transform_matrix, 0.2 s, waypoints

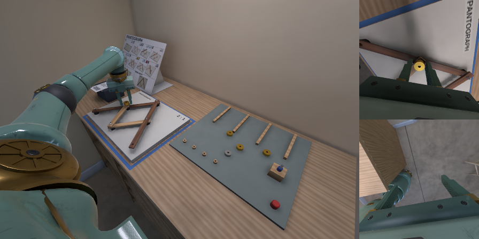R 381 -469 1098, 0 0 -100, 0 -100 0, 110. L 429 678 912, 0 0 -100, 88 -48 0, 34. Base. Camera 160 59 1309, 56 53 -63, 69 -73 0
right matrix: 1.000 0.000 0.000 0.381 0.000 -1.000 0.000 -0.469 0.000 0.000 -1.000 1.098; gripper: 0.110
left matrix: 0.477 0.879 0.001 0.429 0.879 -0.477 -0.003 0.678 -0.002 0.002 -1.000 0.912; gripper: 0.034
base: 0.000 0.000 0.000

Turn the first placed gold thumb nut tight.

right matrix: 1.000 0.000 0.001 0.381 0.000 -1.000 0.000 -0.469 0.001 0.000 -1.000 1.098
left matrix: 0.035 0.999 0.002 0.429 0.999 -0.035 -0.003 0.679 -0.003 0.002 -1.000 0.912
